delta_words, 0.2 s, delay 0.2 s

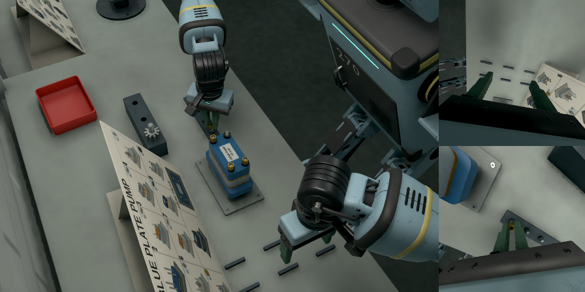R -33 951 814, 0 100 0, -95 0 30, 12. L 152 795 378, 1 100 0, -89 0 -45, 78. Base. Camera 992, -1 79 61, 100 1 0

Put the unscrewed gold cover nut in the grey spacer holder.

R right 1 down 13 near 1 tipaway 0 close 12 L right 0 B500500500
